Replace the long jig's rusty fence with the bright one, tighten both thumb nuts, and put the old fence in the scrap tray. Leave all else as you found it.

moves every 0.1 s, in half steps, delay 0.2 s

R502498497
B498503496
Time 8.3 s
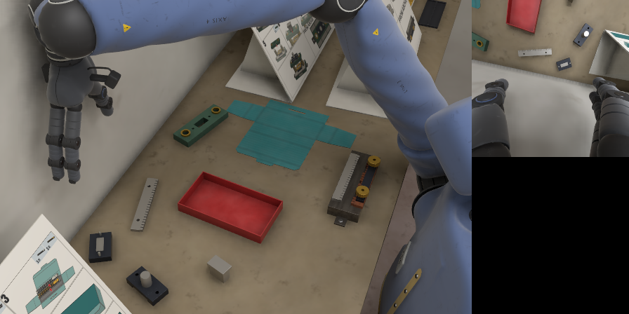C544 R432685452500600500476500403152t500408677i515590678m485590678e543621473

B492510485
B484520471
B477530457
B472537446
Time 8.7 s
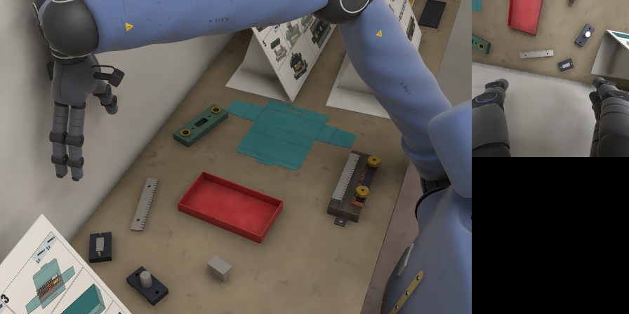C544 R435686455500600500473500404152t500408677i515590678m485590678e545621472

B468543438
B465548432
B463550429
B464549430
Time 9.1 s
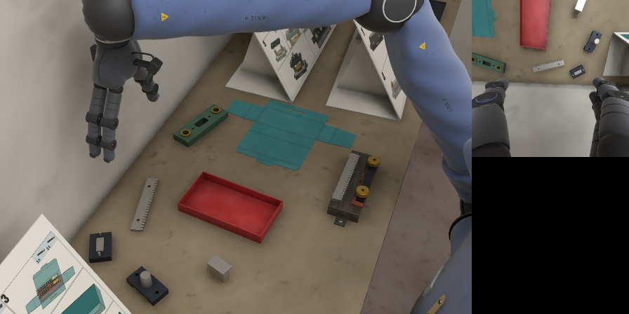C544 R452685466500600500457500410152t500408677i515590678m485590678e562621465

B466546434
B469541441
B474534452
B481525465
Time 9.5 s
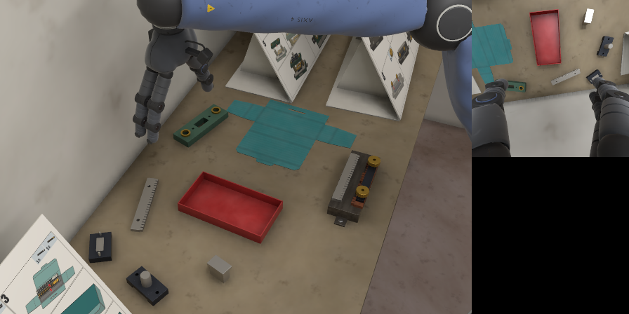C544 R475685476500600500439500421152t500408677i515590678m485590678e582621452

B489515479
hold
hold
hold
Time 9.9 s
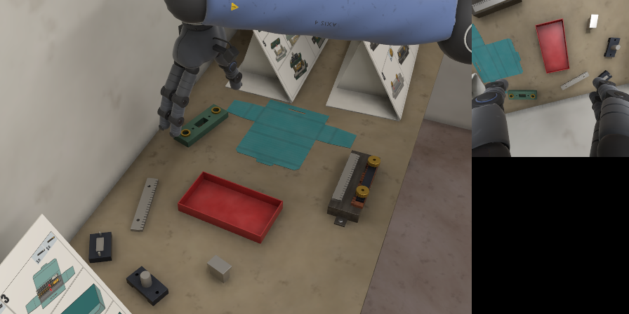C544 R485685479500600500432500427152t500408677i515590678m485590678e591621444

hold
hold
hold
hold
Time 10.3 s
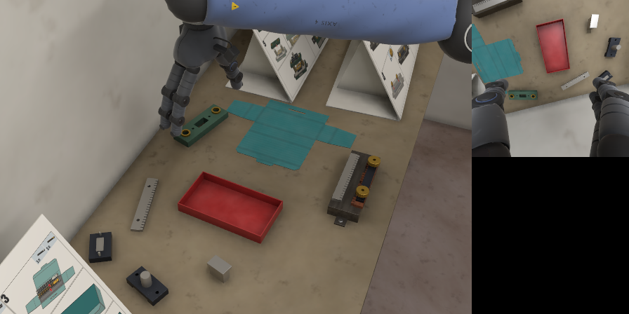C544 R485685479500600500432500427152t500408677i515590678m485590678e592621443

hold
hold
hold
hold
hold
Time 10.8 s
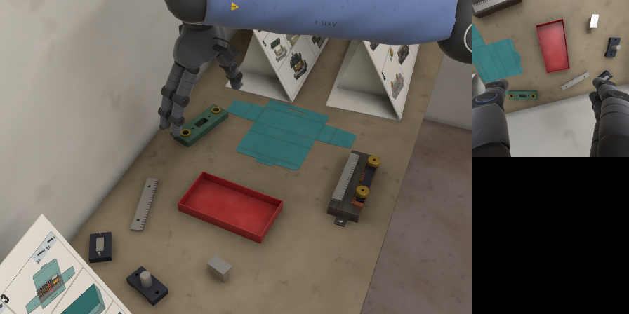C544 R485685479500600500432500427152t500408677i515590678m485590678e591621443

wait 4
R508500498500494500500t500506500i500494500m500494500
R518504497500488500500t500512500i500488500m500488500e527490522
R525504497500486500500t500511500i500489500m500489500e540484523
R527502498500484500500t500510499i500490499m500490499e544484516
R530504498502482501500t500507499i500489499m500489499e548482518
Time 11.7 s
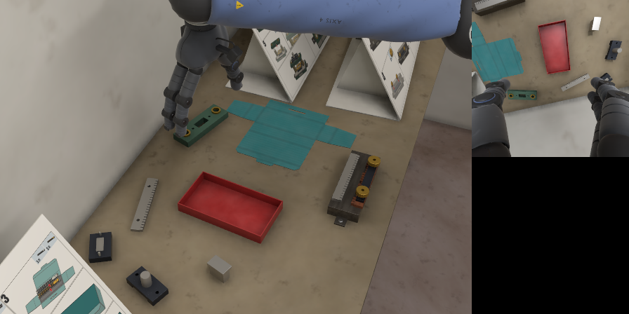C544 R487686479500600500435500424147t500414677i515584679m485584679e595619445

R534508498500480500500t500506500i500489500m500489500e548486526
R538508500499478502500t500506500i500488500m500488500
R538510500499476502500t500507500i500487500m500487500
R540510500500474500500t500508500i500488500m500488500
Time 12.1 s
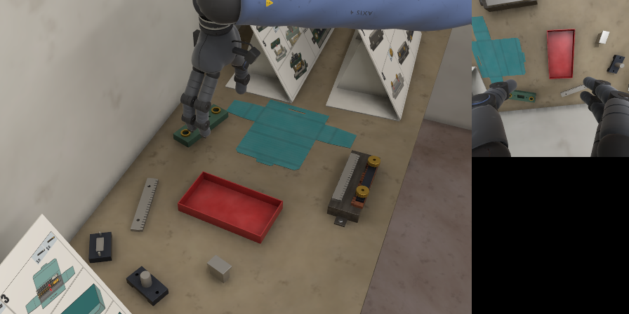C544 R493688479500600500447500415122t500425676i515570678m485570678e606615449

R542510501500474500500t500508500i500488500m500488500e540496530
R543510499500472500500t500508500i500488500m500488500e543496532
R547512501500472500500t500509500i500488496m500488496
R547512501500472500500t500509500i500488490m500488490
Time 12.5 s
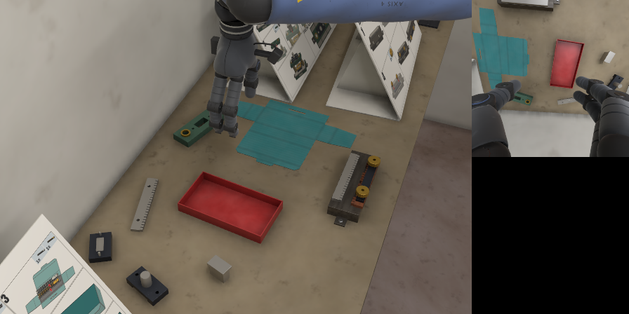C544 R502691480500600500464500407099t500434677i515556678m485556678e617613456

R548514500500470500500t500510500i500487484m500487484e544500531
R549514498500468500500t500510500i500490486m500490486e543504537
R550514499500468500500t500511494i500496493m500496493e544504535
R551512502500468500500t500512489i500498497m500498497e545504533
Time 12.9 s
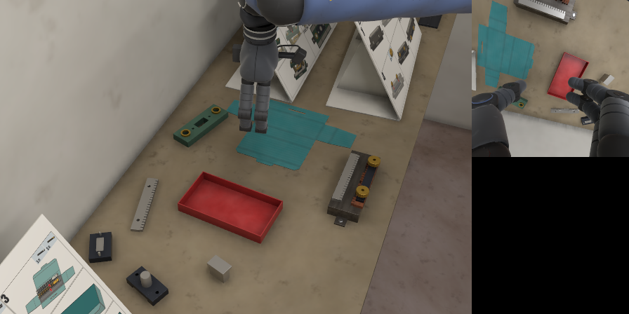C544 R513694480499600500486500401072t500445677i515539669m485539669e628611462

R554512501499466497500t500512485e546502529
R554512501499466497500t500511491i500498498m500498498e543506532
R552512500500468500500t500511499i500492497m500492497e545512538
R554512501500468500500t500498502i500501500m500501500e547510530
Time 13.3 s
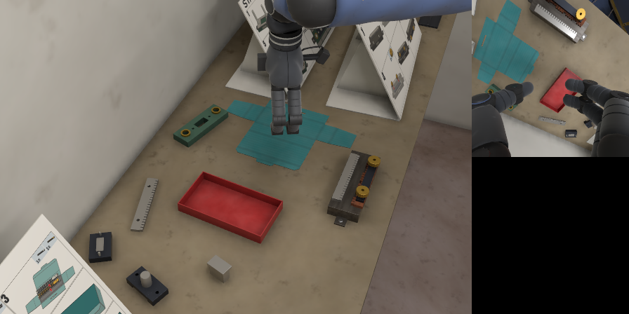C544 R524698481499600500512500401051t500460667i515533661m485533661e640612469

R554512501501468498500t500499496i500501501m500501501e546504520
R552514500501468498500t500496495i500504501m500504501e544510528
R551514502500468500500t500500495e542518539
R550512503498468499500e543514530
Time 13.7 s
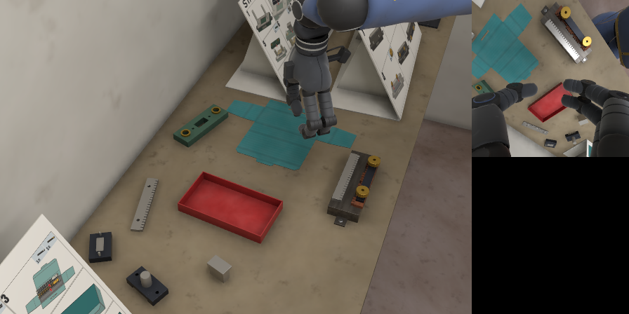C544 R536701482499600500537500407044t500465663i515531660m485531660e651614476

R551510502499468497500
R548510500501470498500
R546512499500472500500
R545512500500472500500e539518525
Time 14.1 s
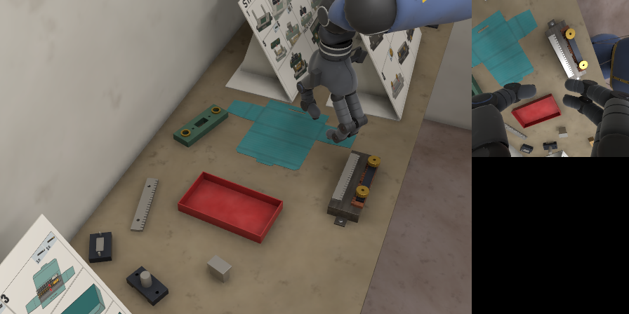C544 R548704483499600500559500419046t500465659i515533660m485533660e662616481

R544510502500474500500e534524536
R542510501501474498500e534520529
R539510499501476498500e534512514
R535508497500478500500e533508507
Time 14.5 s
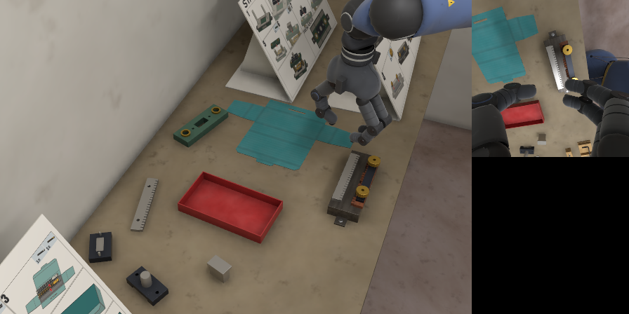C544 R558707483499600500575501434046t500465659i515533660m485533660e672620486

R532508499500480500500e530508505
R531508500499482497500
R526506500499482497500
R523504498500484500500
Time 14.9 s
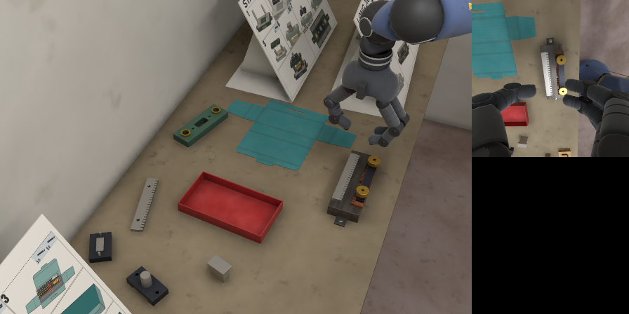C544 R566710483499600500585501448046t500465659i515533660m485533660e680622488

R519502496500488500500
R511500498500494500500
hold
R499498497
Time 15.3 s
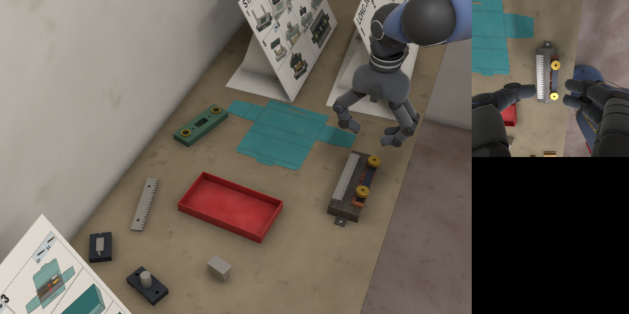C544 R571712484499600499591500459046t500465659i515533660m485533660e685623489

hold
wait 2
R500496496
R502496494
hold
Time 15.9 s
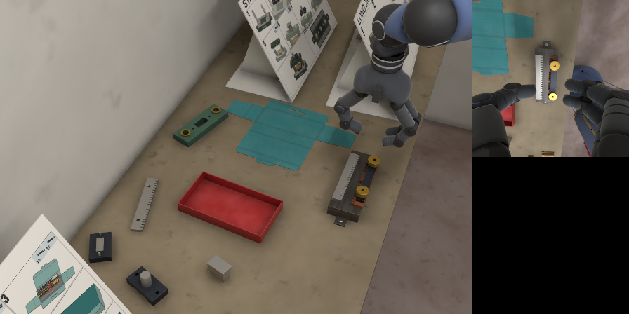C544 R572712484500600499591500459046t500465659i515533660m485533660e685623489

hold
hold
R502506501t500499501
R505514503t500505499i500496499m500496499
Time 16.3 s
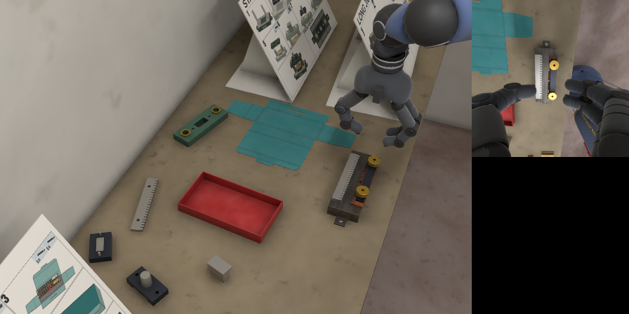C544 R572711483500600499591500459046t500465659i515533660m485533660e685623488

R507522507500498500500t500502500i500497500m500497500e504522531
R509528508t500505498i500496499m500496499e500534548
R512532510t500512495i500489497m500489497e505534544
R512534510503498499500t500500501i500500501m500500501e507526530
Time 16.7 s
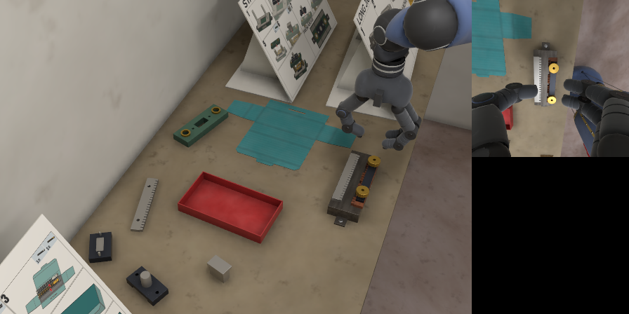C544 R573716485500600499592500460040t500467658i515531659m485531659e685625492

R511536509e508522524
R511540509t500494503e507522526
R509540508e507524526
R505540503e504522524
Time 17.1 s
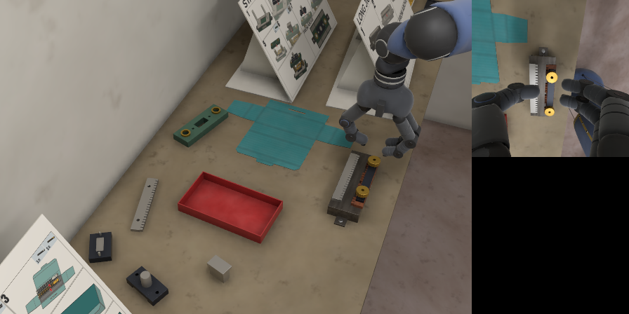C544 R576724488500600500592500461037t500469659i515529660m485529660e686631499

R503536499i500501500m500501500e500518522
R502530497e499516521
R502526497e501516517
R501518498e503514514
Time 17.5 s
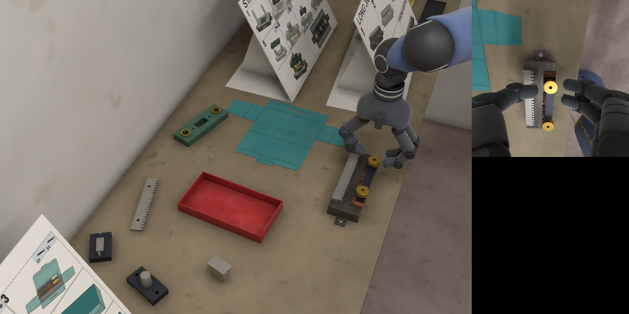C544 R577733489500600500592500461039t500468659i515530660m485530660e686635503

R501508498e504510509
Re503506507
R499498497
R499498497
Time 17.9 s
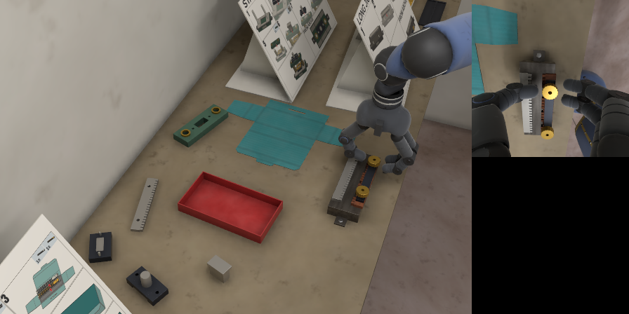C544 R577737489500600500592500461040t500468659i515531660m485531660e686637506

Rt500503500i500496500m500496500
R499500497498498499500t500506498i500496498m500496498
R498502496t500503500i500497500m500497500
R498502496t500506497i500495498m500495498
Rt500499501i500500501m500500501
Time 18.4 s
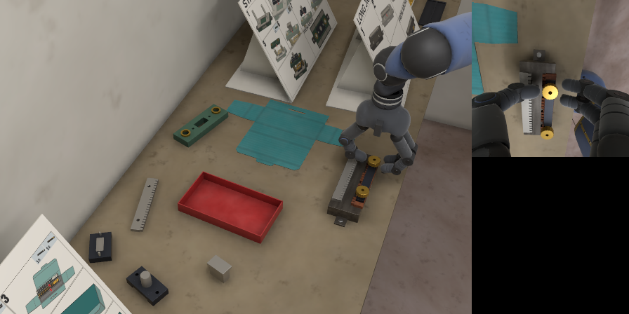C544 R577737489500600499592500461033t500472658i515527659m485527659e686637506

Rt500503499i500496499m500496499
Rt500497502i500502501m500502501
Rt500502501i500497501m500497501
Rt500503501i500496501m500496501
Rt500505500
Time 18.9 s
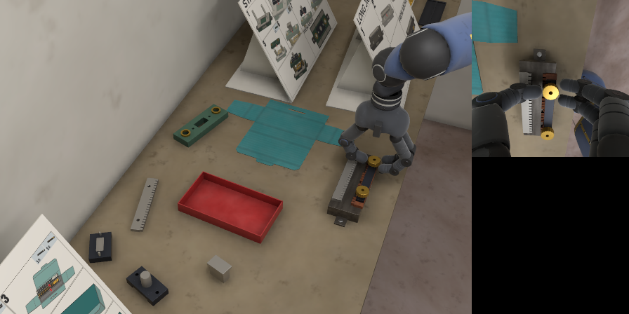C544 R577738489500600499592499461029t500473658i515525659m485525659e685637506

Rt500504500i500495500m500495500
Rt500499500i500495500m500495500
Ri500495500m500495500
Ri500495500m500495500
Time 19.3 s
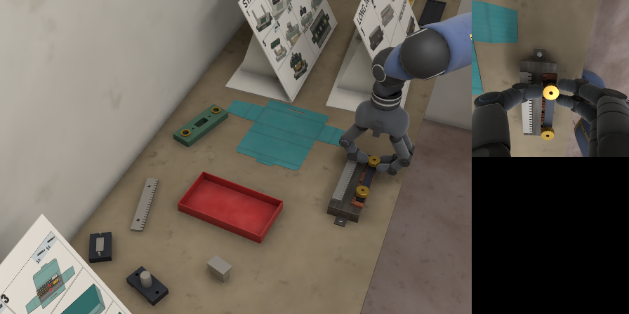C544 R576738489500600499592499461021t500477659i515520660m485520660e685637506

Ri500500499m500495500
R499498497t500502499i500499499m500499499
Rt500504498i500498498m500498498
Rt500505498i500496498m500498498
Rt500504499i500497499
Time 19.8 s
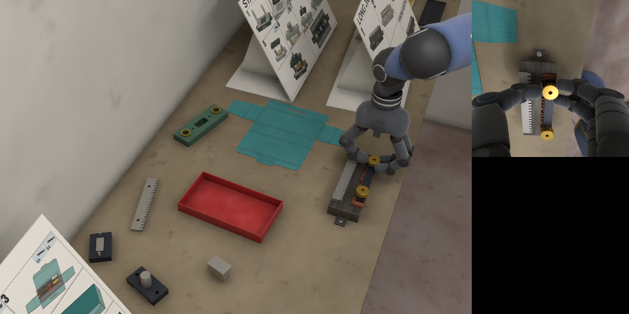C544 R577738488500600499592500461018t500476658i515518660m485516660e685637506

Rt500504499i500496499m500497499
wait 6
R499498497500494500500
R499498497500482500500
R499498497500472500500
R499496497500470500500
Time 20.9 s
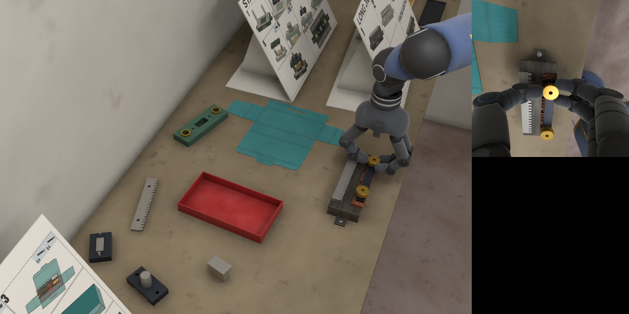C544 R577738488500600499593499463017t500477658i515517660m485516660e685637507

R501498498499470502500i500495498
R501498498501470503500t500504498i500493497
R501498498502468501500t500505498
R498498499500468500500i500492496
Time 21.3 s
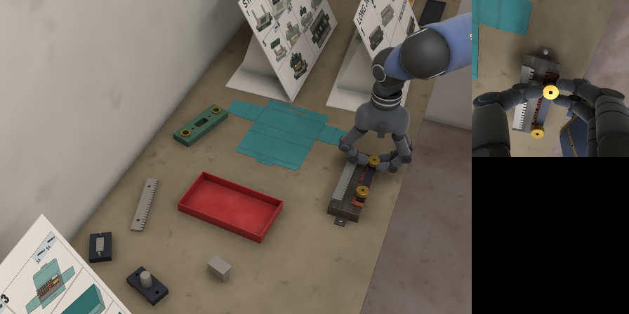C544 R577738488500600499599500484017t500477658i515519661m485515660e686638507

R499496497500470500500i500492496
R500496496500470500500
R500498496500468500500
R499498497500468500500
